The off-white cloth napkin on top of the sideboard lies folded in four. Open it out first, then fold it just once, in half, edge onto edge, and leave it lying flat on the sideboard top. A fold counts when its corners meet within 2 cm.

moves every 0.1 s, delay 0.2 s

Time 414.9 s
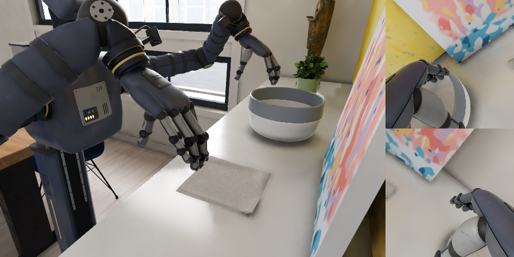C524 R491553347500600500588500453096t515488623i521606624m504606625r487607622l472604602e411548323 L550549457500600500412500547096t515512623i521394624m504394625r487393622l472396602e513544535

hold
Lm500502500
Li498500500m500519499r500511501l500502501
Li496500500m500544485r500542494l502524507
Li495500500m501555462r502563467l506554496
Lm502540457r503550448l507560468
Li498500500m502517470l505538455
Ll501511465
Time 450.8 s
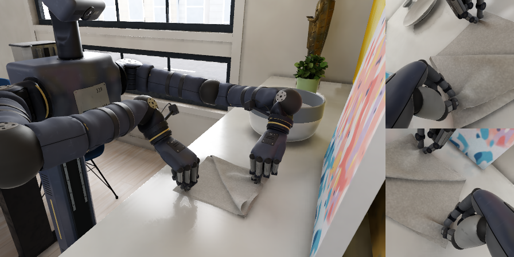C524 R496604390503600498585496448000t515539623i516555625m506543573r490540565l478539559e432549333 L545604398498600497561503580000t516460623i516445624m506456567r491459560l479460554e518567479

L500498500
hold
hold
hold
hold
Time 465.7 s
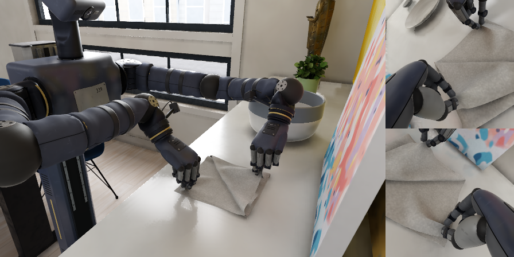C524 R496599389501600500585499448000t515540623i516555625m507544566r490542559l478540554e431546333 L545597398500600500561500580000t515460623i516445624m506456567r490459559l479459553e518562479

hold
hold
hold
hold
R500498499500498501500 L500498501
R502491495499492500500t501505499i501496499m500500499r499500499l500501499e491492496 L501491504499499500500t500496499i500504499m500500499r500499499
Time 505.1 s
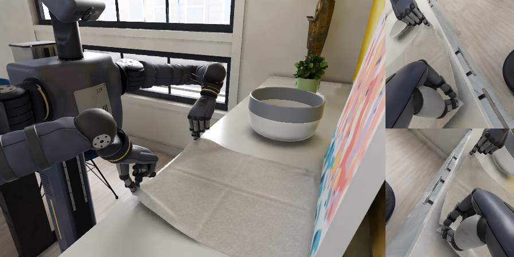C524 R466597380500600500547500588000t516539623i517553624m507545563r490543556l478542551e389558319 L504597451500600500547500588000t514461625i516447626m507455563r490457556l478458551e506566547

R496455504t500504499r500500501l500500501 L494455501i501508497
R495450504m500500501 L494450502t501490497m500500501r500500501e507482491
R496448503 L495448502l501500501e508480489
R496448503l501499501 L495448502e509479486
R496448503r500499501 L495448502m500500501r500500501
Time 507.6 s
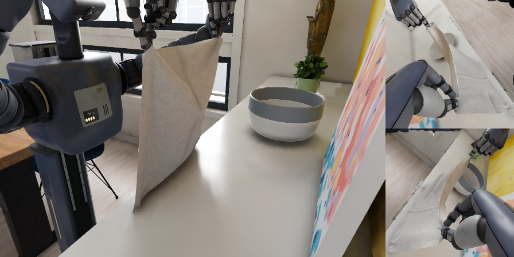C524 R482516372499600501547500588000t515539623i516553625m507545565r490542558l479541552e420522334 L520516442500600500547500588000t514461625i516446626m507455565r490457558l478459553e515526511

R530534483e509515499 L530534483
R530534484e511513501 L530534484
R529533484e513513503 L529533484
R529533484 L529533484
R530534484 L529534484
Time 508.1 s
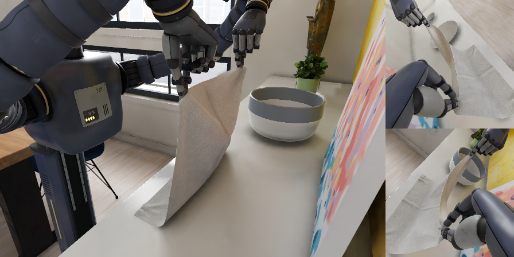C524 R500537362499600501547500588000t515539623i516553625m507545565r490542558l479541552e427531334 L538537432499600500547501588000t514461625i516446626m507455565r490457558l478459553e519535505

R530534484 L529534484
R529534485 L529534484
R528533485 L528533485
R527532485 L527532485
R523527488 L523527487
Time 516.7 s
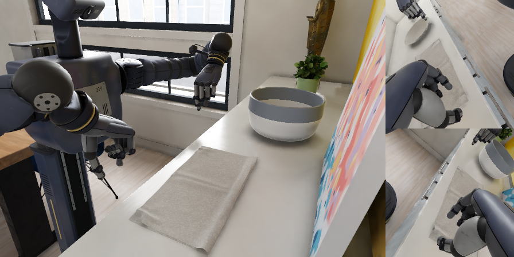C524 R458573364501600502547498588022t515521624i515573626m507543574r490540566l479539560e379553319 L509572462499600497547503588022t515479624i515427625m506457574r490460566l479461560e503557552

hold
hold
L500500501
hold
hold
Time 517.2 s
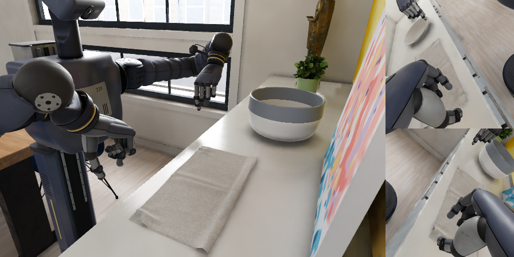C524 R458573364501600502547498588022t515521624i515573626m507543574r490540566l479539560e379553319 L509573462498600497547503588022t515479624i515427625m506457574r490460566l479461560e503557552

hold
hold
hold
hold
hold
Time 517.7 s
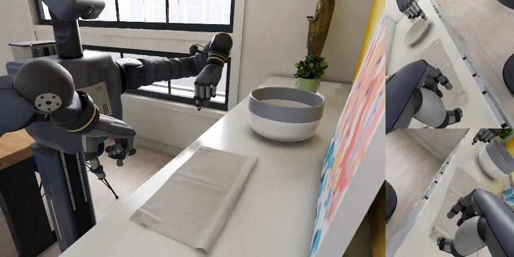C524 R458573364501600502547498588022t515521624i515573626m507543574r490540566l479539560e379553319 L509573462498600497547503588022t515479624i515427625m506457574r490460566l479461560e503557552

hold
hold
hold
hold
hold
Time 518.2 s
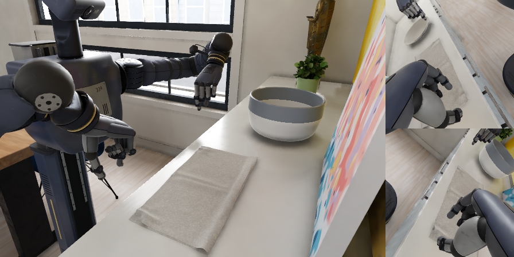C524 R458573364501600502547498588022t515521624i515573626m507543574r490540566l479539560e379553319 L509573462498600497547503588022t515479624i515427625m506457574r490460566l479461560e503557552

done
